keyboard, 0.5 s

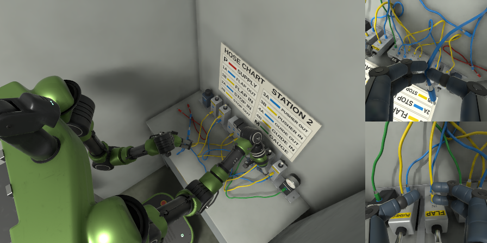R 252 1127 412, 3 100 2, -55 0 84, 18, tips 0 -18 130, 12 16 131, -12 17 131. L -76 1057 526, 60 76 23, -69 35 64, 0, tips 0 10 129, 12 -7 131, -12 -6 132. Base. Camera 1277, -8 85 52, 100 10 0

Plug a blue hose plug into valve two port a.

R> x1 L> d34 f5 s26 k3 e10 j4
